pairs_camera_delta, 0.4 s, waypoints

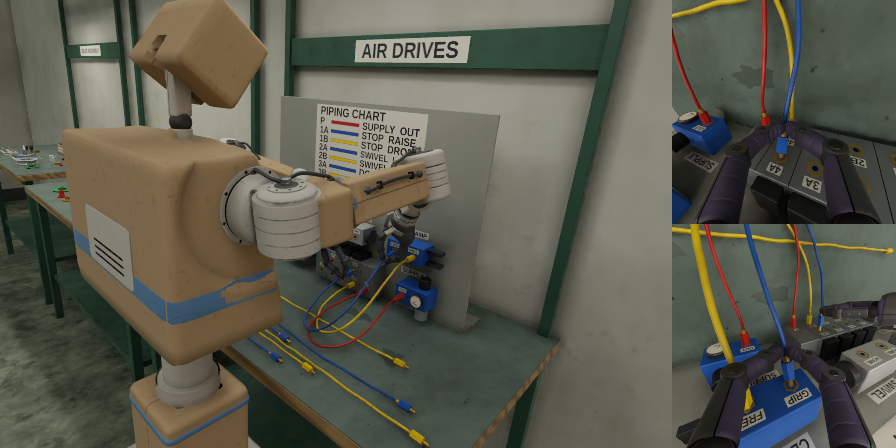R 138 93 1159, -24 71 66, -60 -64 48, 1, tips 0 -8 147, 0 10 148. L 16 151 1293, 40 90 17, -66 16 73, 0, tips 0 9 147, 0 -6 147. Base. Camera 631, 6 -95 -31

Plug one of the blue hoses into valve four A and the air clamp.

R: position x=+2 y=-14 z=-1 rotation rx=+0.1 ry=+0.1 rz=-0.1 grip=-1 thumb thumb_x=+0 thumb_y=+31 thumb_z=-20 index index_x=+0 index_y=-42 index_z=-30 | L: position x=+7 y=-10 z=-4 rotation rx=+0.1 ry=-0.1 rz=-0.1 thumb thumb_x=+0 thumb_y=-29 thumb_z=-18 index index_x=+0 index_y=+37 index_z=-29
